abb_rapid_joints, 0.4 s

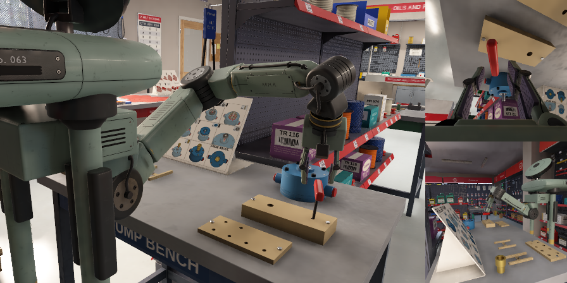R joints -7 121 75 105 -102 -108 -119, 574 -319 151, 40 14 -91, -33 94 0, 45. Torso joints 594. Base. Camera -161 -561 399, 78 58 -24, 61 -79 3
MoveAbsJ [-6.6,121.0,75.3,104.7,-101.9,-107.6,-118.6], vmax, fine, tool0;
g_MoveTo 45.3;
Set_torso [593.7];
Set_base [0.0,0.0,0.0];

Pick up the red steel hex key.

MoveAbsJ [-5.7,119.7,78.1,105.9,-100.8,-106.8,-124.0], vmax, fine, tool0;
Set_base [0.1,0.1,0.0];
